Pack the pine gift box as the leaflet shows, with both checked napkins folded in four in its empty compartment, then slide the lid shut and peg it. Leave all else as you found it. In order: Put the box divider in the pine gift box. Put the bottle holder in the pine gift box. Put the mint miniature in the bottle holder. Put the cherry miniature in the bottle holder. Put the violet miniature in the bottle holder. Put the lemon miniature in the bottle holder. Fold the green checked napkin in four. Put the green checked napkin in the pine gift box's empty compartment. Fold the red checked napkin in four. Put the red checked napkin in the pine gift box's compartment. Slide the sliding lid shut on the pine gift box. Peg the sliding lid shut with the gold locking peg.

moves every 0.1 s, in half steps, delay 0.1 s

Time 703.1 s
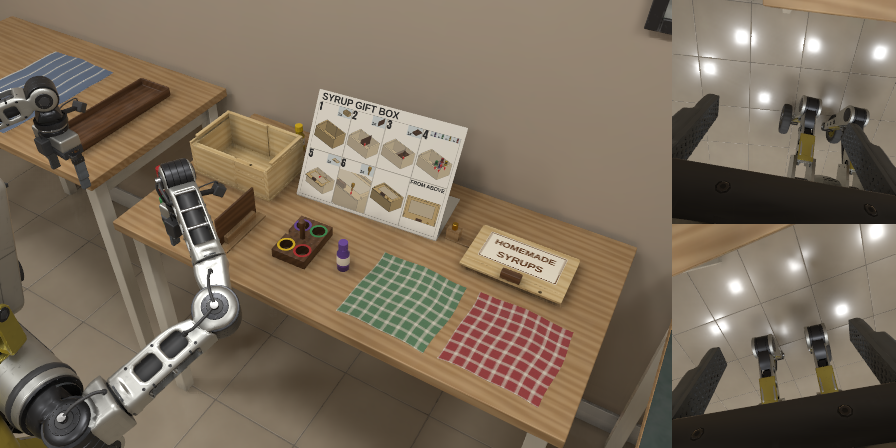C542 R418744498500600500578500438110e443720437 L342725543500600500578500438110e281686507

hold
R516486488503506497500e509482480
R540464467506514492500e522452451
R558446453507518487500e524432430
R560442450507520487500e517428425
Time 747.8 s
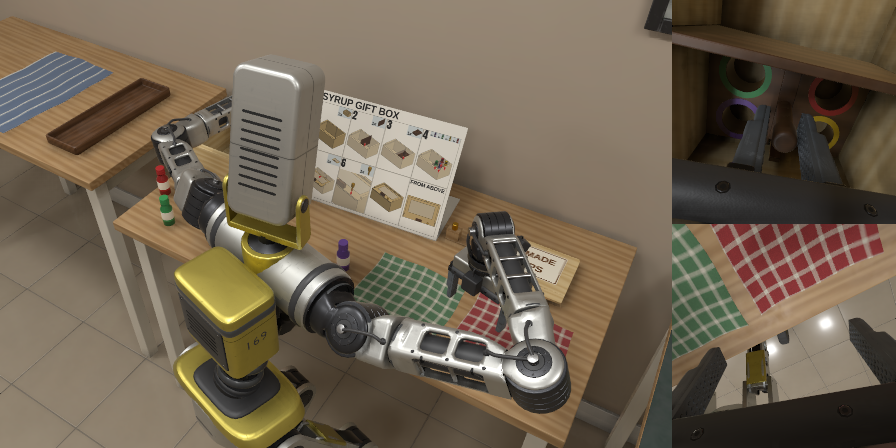C542 R565740455500600500568500427110e569690383 L448770617500600500551500586034e397718566

hold
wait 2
L500466503
L500430503500500500511
L494418503
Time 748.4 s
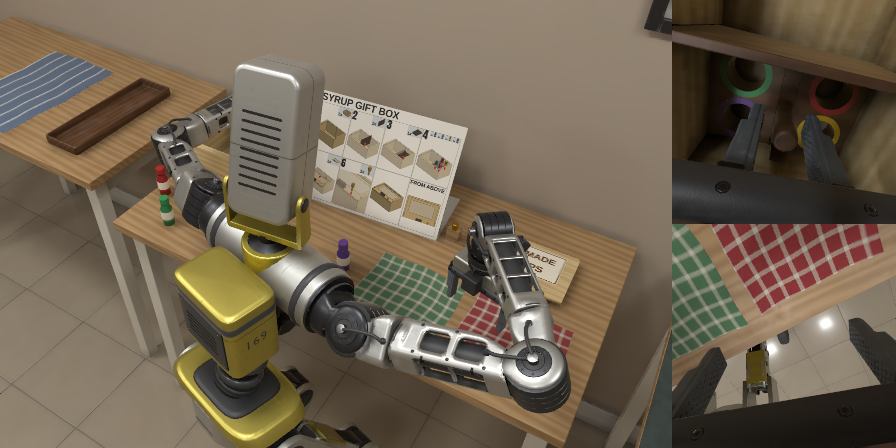C542 R565740455500600500568500427110e569690383 L448768618500600500551500586034e398718566

L487424504500500500516e501478504
L480432505
L479444504
L486468503
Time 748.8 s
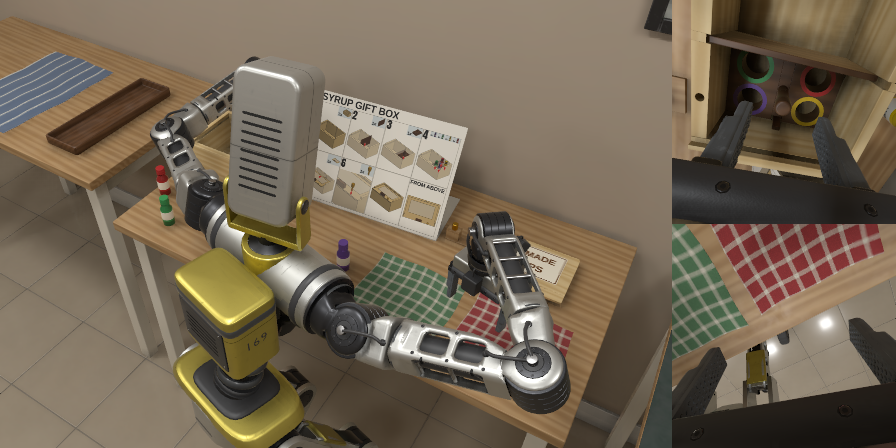C542 R565740455500600500568500427110e569691383 L445751619500600500551500586055e398714567

hold
hold
hold
hold
L467496474
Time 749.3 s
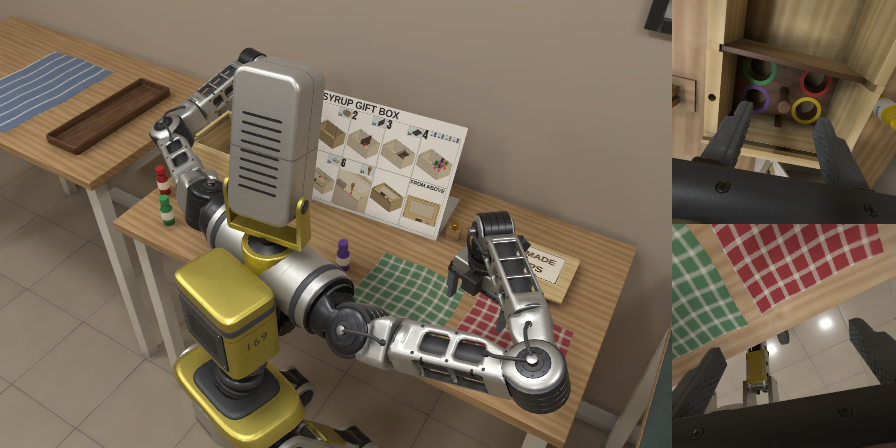C542 R565740455500600500568500427110e569690383 L444747619500600500551500586055e398713567

L432492446
L415492435
L419496436
L421498437
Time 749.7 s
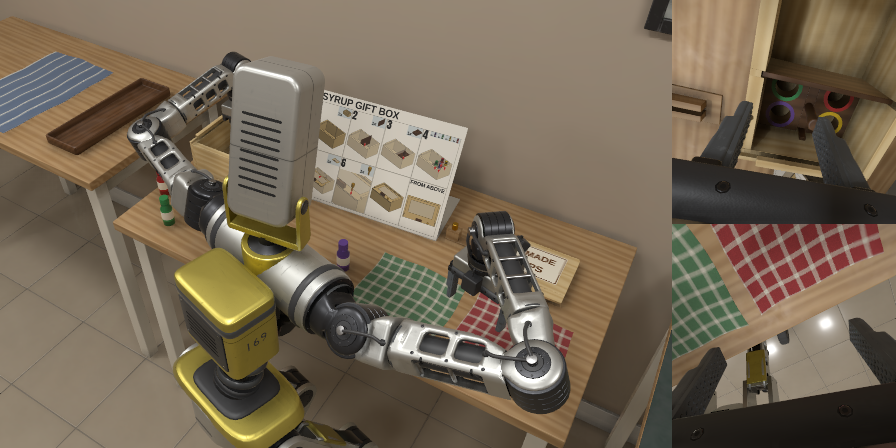C542 R565740455500600500568500427110e569690383 L432746610500600501551499586055e384709558

L419498439
L419502439
L419504439
L419506439
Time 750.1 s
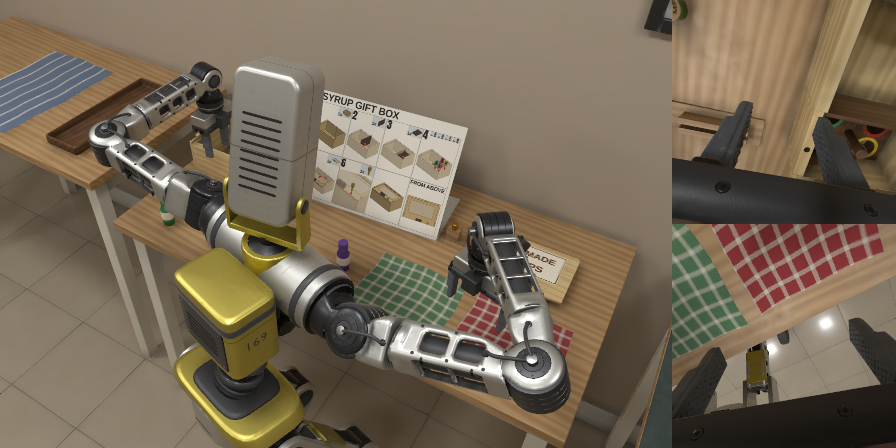C542 R565740455500600500568500427110e569690383 L415746596500600501551499586055e369701541

L419510442
L422512439
L426512438499500501503
L438516438
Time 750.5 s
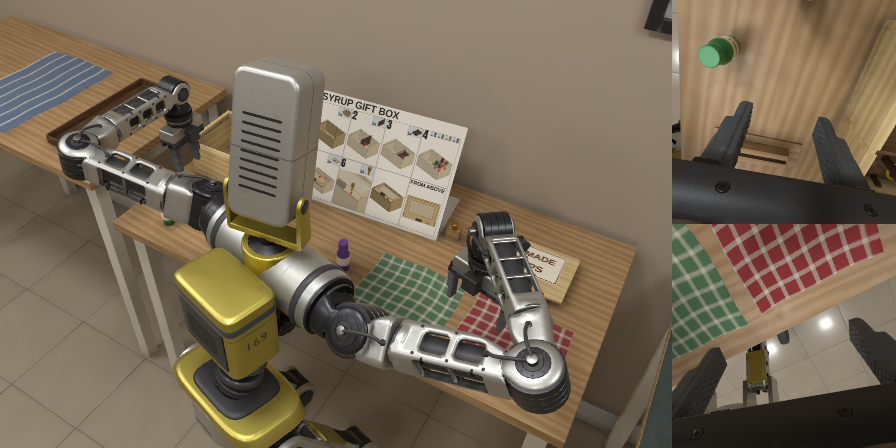C542 R565740455500600500568500427110e569690383 L397748583500600500551499586055e361695521

L447522442500500500495e486506425
L461534454
L475542468
L489528486
